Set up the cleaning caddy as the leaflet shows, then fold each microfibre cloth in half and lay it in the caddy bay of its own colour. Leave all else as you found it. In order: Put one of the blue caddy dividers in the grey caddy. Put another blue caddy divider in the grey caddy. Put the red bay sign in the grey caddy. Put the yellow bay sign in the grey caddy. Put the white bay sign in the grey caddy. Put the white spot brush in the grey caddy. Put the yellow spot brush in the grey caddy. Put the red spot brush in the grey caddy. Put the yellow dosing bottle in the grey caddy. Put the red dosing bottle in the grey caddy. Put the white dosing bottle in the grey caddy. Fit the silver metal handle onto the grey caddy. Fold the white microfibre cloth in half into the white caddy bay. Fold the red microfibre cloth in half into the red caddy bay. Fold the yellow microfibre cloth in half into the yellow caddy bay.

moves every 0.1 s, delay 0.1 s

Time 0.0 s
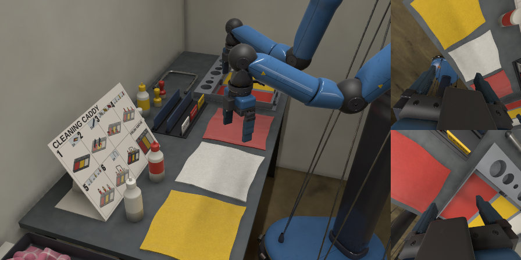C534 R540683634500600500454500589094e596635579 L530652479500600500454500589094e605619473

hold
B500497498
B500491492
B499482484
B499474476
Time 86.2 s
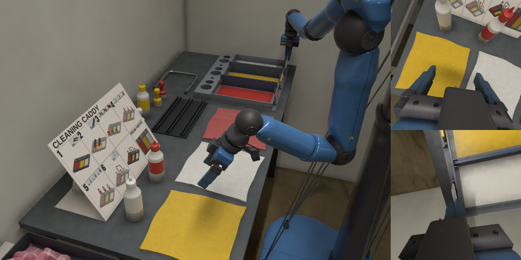C534 R624698723500600500406500533004e629630644 L506682464451586509518500598094e606664472

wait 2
R499501499
hold
R498501498
R498502498
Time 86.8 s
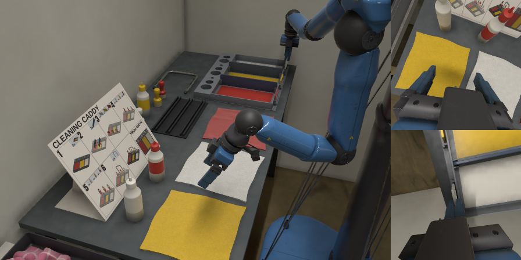C534 R624699723500600500406500533004e629630644 L506682464451586509518500598094e606664472

R499504499
R500504499
R500503499
R500502500
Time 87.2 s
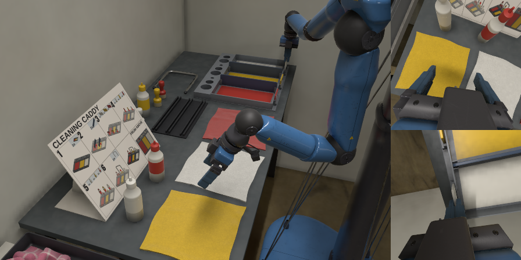C534 R623700722500600500406500533004e629630643 L506682464451586509518500598094e606664472

R500502500
hold
hold
hold
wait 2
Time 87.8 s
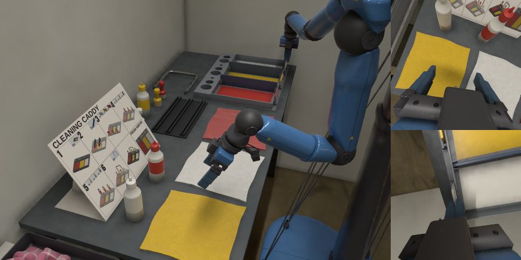C534 R623701722500600500406500533004e629630644 L506682464451586509518500598094e606664472

R500501500
hold
R500502501
R500503502
R500505502
R500507502
R500501501500500500500
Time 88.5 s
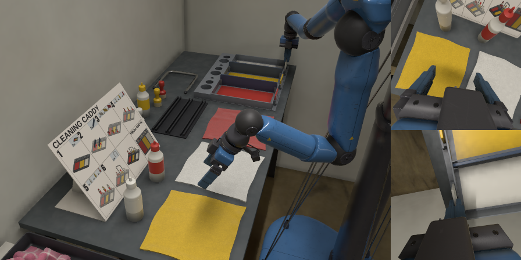C534 R623701722500600499405500533004e629628645 L506682464451586509518500598094e606664472

hold
hold
R500500500501500500500
hold
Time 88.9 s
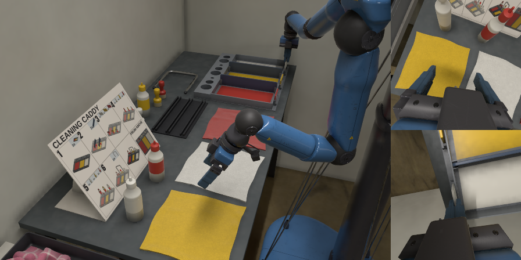C534 R623701722500600498405500533004e629629645 L506682465451586509518500598094e606664472

hold
R501500501
R501500502
R501499502
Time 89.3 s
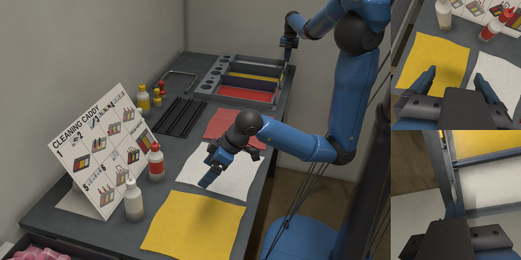C534 R623701722500600499405500533004e629629644 L506682464451586509518500598094e606664472

hold
hold
hold
hold
R500501500
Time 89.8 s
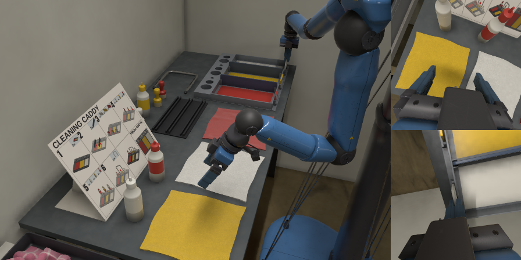C534 R623700723500600499405500533004e629629645 L506682464451586509518500598094e606664472

R500502500
R500503500
R500504500
R500504500501500500500
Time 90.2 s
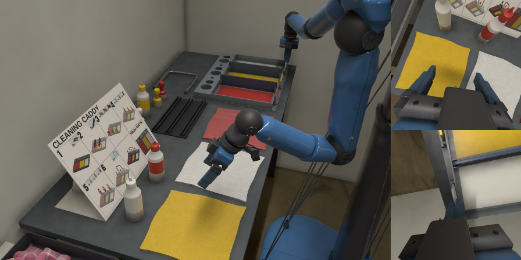C534 R623702723500600499405500533004e629628645 L506682464451586509518500598094e606664472

R500504499
R500505499
R500504500
R500504500
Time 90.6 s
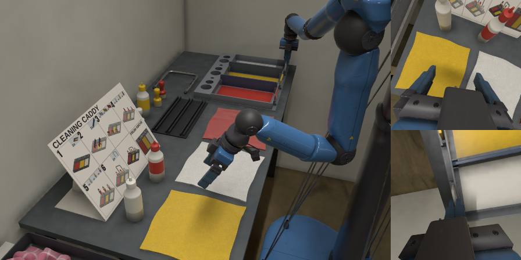C534 R623704723500600500405500533004e629629645 L506682464451586509518500598094e606664472

R501505500
R501505500
R500504500
R500504500
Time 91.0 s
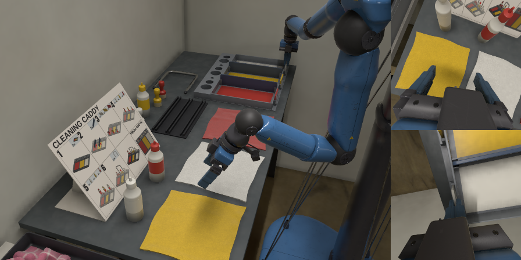C534 R624706723500600500405500533004e629628646 L506682464451586509518500598094e606664472

R500504500
R500504500
R500504500
R500500500
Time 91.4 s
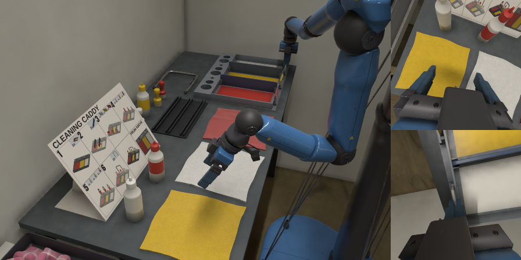C534 R624708723500600500406500533004e629627646 L506682464451586509518500598094e606664472

hold
hold
hold
hold
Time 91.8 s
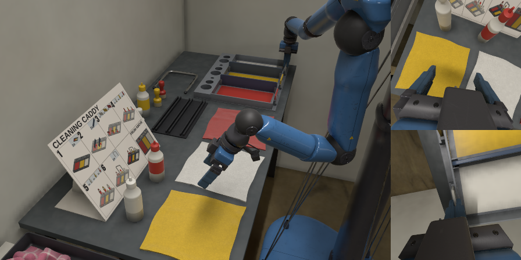C534 R624708723500600500405500533004e629627646 L506682464451586509518500598094e606664472

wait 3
R500501500
hold
R500502500
R500503500
hold
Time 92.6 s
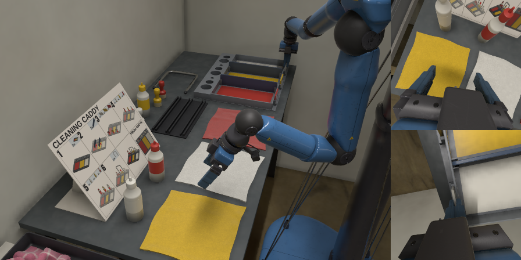C534 R624708723500600500405500533004e629627646 L506682464451586509518500598094e606664472

hold
hold
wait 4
R500501500499500500524
R500499500
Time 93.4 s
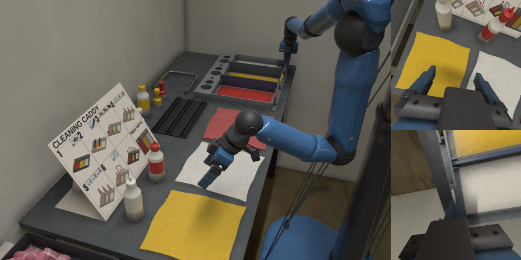C534 R623708723500600500406500533004e629626646 L506682464451586509518500598094e606664472

hold
hold
hold
hold
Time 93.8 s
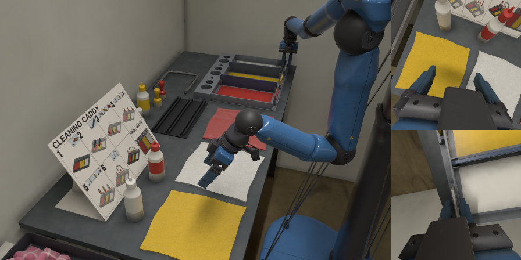C534 R624708723500600500406500533028e629626647 L506682465451586509518500598094e606664472

hold
hold
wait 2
R500491500500500500523
R499481499
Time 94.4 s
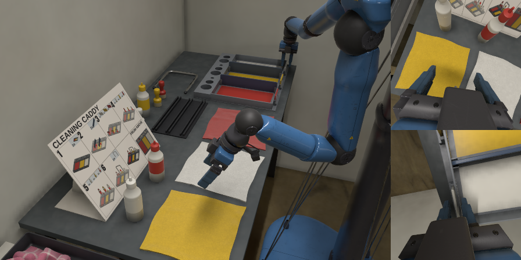C534 R623707723500600499406500533028e629626647 L506682464451586509518500598094e606664472

R494474495500502501500
R487471490499505501500
R477479482498509502500
R469490475497512503500
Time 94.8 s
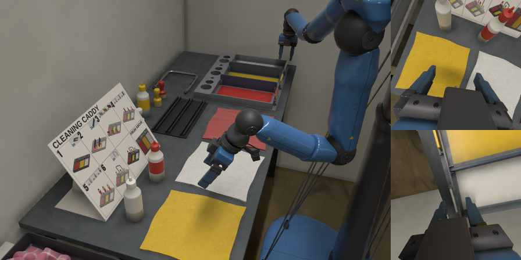C534 R618695718498600499408498540051e627634640 L506682464451586509518500598094e606664472

R465496472496514503500
R464495473496514504500
R464495472496514504500
R464495471496514504500
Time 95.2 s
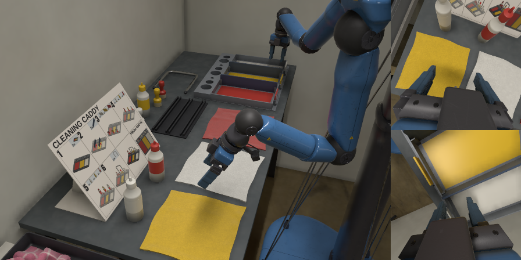C534 R602693706492600495419496559051e622642631 L505682464451586509518500598094e606664472

R463494472496514504500
R464493473496514503500
R464494472496514503500
R463494472496514504500
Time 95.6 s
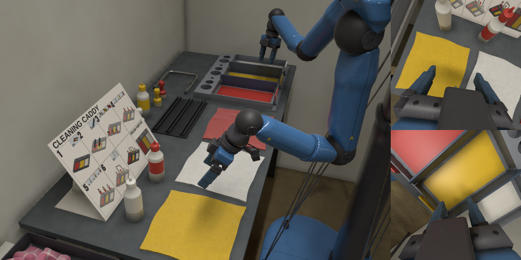C534 R586690694485599492434496575051e618647623 L506682464451586509518500598094e606664472

R464494473496514504500
R465494474496514504500
R465495475496514504500
R465495475496513504500
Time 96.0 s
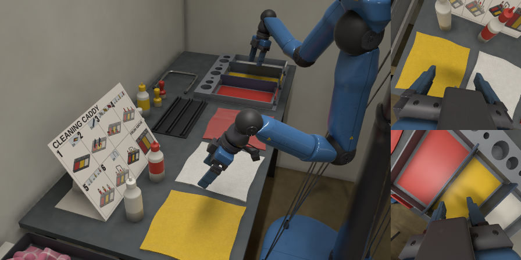C534 R572688683479597491450497587051e615650618 L506682464451586509518500598094e606664472

R464495474497513504500
R464496472497514504500
R464497472497515504500
R464497473498514505500
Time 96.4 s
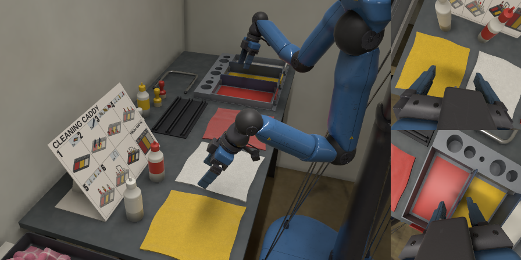C534 R555686672472596492470499595051e612653611 L505682464451586509518500598094e606664472

R464497474500514506500
R464498474501515505500
R464499475501515505500
R463500475501514506500
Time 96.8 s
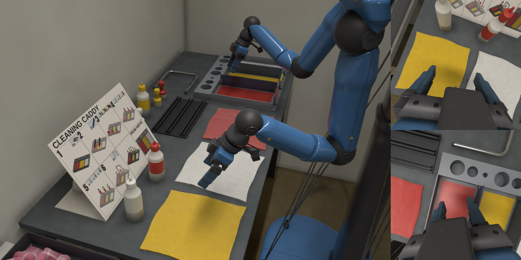C534 R537685659463593501495497600051e609656601 L506682464451586509518500598094e606664472

R463500475501514506500
R464500475501515506500
R464500474501515506500
R464500473501514505500
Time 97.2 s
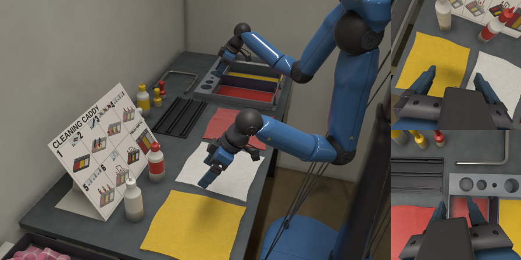C534 R521685647456589512518496598051e607657594 L506682464451586509518500598094e606664472

R465500473501514505500
R465500475501514506500
R465499475501514506500
R465499475501515506500
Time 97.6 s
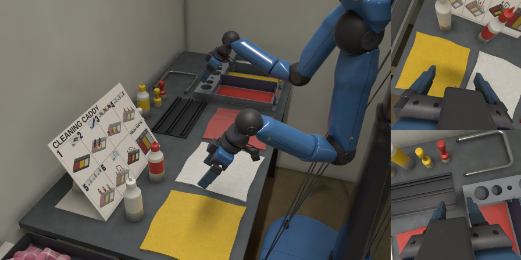C534 R505686636453585523540497592051e602657588 L506682464451586509518500598094e606664472

R465499475501515506500
R466499474501514505500
R469499476501513505500
R474499480501511504500
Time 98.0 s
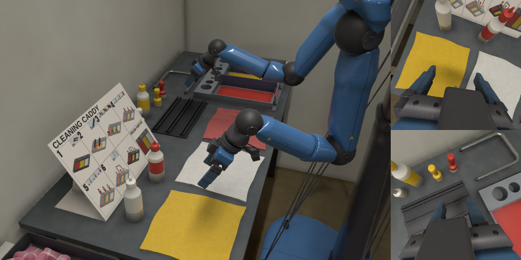C534 R490685625453581535559499581051e593654584 L505682464451586509518500598094e606664472

R481499485501508503500
R488498490500505502500
R495499495500502501500
hold
